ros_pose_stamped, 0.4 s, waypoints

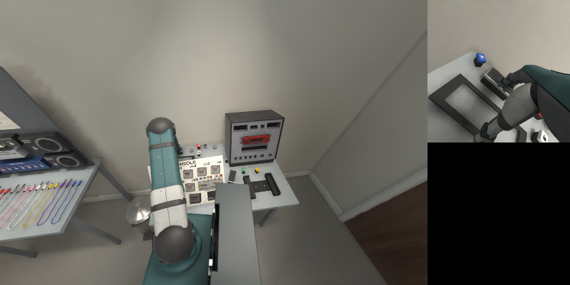R 274 -588 69, 6 0 -100, 25 -97 1, 94, tips 15 -8 124, 21 101 125, 4 101 126. Base. Head -86 45. Camera -55 91 902, 4 -71 -70, -100 -6 0
pose: {position: {x: 0.2743, y: -0.5879, z: 0.0689}, orientation: {x: 0.992, y: 0.125, z: 0.028, w: 0.002}}
gripper: {position: 0.0941}
thumb: {thumb_x: 0.0153, thumb_y: -0.0077, thumb_z: 0.1244}
index: {index_x: 0.0211, index_y: 0.1013, index_z: 0.1254}
middle: {middle_x: 0.0042, middle_y: 0.1015, middle_z: 0.1256}
base: {forward: 0.0000, left: 0.0000, turn_left: 0.000}
head: {pan: -1.509, tilt: 0.777}

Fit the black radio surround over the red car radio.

pose: {position: {x: 0.2576, y: -0.5906, z: 0.0575}, orientation: {x: 0.993, y: 0.115, z: 0.025, w: -0.001}}
thumb: {thumb_x: 0.0153, thumb_y: -0.0078, thumb_z: 0.1246}
index: {index_x: 0.0211, index_y: 0.1022, index_z: 0.1256}
middle: {middle_x: 0.0042, middle_y: 0.1013, middle_z: 0.1256}
head: {pan: -1.507, tilt: 0.777}
